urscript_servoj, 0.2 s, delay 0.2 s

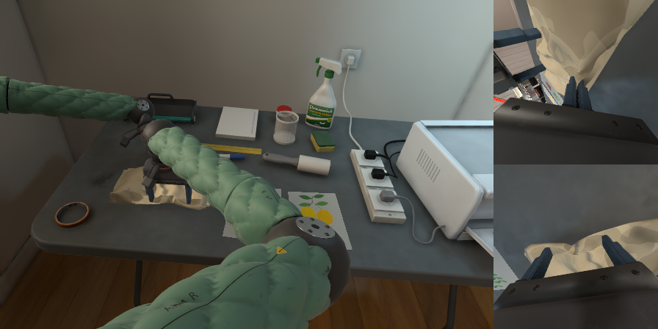R joints 69 -1 -97 81 69 -80 40, 651 299 25, 1 0 -100, -71 70 -1, 95. L joints 37 61 -56 85 121 -68 -31, 715 417 19, -6 -77 -64, 50 53 -68, 2. Torso joints 686. Camera 348 -307 685, 55 55 -63, 74 -67 6
servoj([1.1967, -0.0242, -1.6974, 1.4194, 1.1971, -1.4011, 0.7050]) # right
rq_move(35) # right
servoj([0.6434, 1.0624, -0.9814, 1.4780, 2.1035, -1.1787, -0.5430]) # left
rq_move(251) # left
set_torso([0.686])

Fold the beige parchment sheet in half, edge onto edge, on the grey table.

servoj([1.1851, -0.0146, -1.7053, 1.4292, 1.1888, -1.3978, 0.7144]) # right
rq_move(1) # right
servoj([0.6440, 1.0626, -0.9844, 1.4781, 2.0972, -1.1752, -0.5360]) # left
rq_move(255) # left
